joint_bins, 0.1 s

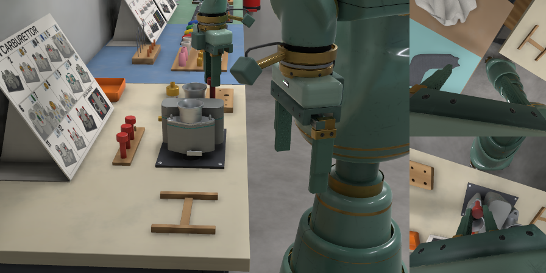R joints 89 44 -96 136 -133 104 47, 311 -151 150, 0 0 -100, -22 97 0, 23. L joints 12 102 -10 122 128 -97 60, 335 430 222, 0 0 -100, 0 -100 0, 110. Torso joints 380. Base. Camera 590 1008 529, -20 -89 -40, -98 22 -1

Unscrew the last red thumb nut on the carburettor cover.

134 127 122 128 132 122 91 40 128 128 128 128 128 128 128 255 128 128 128 128
